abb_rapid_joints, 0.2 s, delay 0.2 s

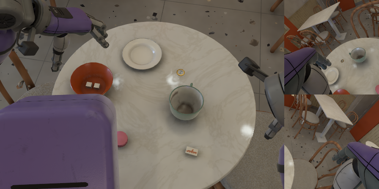R joints 145 10 -74 79 -109 99 -115, 580 40 1084, 0 0 -100, 100 0 0, 96, tips 15 -12 123, 21 106 124, 4 106 125, -13 107 122. L joints 25 78 68 123 94 -111 24, 342 407 1050, 0 0 -100, -100 0 0, 96, tips 15 12 123, 21 -106 124, 4 -106 125, -13 -107 122. Torso joints 280. Camera 188 -54 1654, 29 43 -85, 82 -57 0
T_ROB_R: MoveAbsJ [145.4,10.5,-73.6,79.4,-109.2,99.3,-115.1], vmax, fine, tool0;
T_ROB_R: g_MoveTo 96.0;
T_ROB_R: Set_thumb [14.9,-11.9,123.1];
T_ROB_R: Set_index [21.1,105.6,124.3];
T_ROB_R: Set_middle [3.9,106.2,125.3];
T_ROB_R: Set_ring [-12.6,106.7,121.6];
T_ROB_L: MoveAbsJ [25.3,77.9,67.6,123.3,93.9,-110.9,23.7], vmax, fine, tool0;
T_ROB_L: g_MoveTo 96.0;
T_ROB_L: Set_thumb [15.0,12.0,123.1];
T_ROB_L: Set_index [21.1,-105.7,124.2];
T_ROB_L: Set_middle [4.0,-106.2,125.3];
T_ROB_L: Set_ring [-12.6,-106.9,121.5];
Set_torso [280.0];

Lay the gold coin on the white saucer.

T_ROB_L: g_MoveTo 84.1;
T_ROB_L: Set_index [17.1,-105.7,124.2];
T_ROB_L: Set_middle [4.0,-61.8,110.3];
T_ROB_L: Set_ring [-12.6,-64.9,115.5];
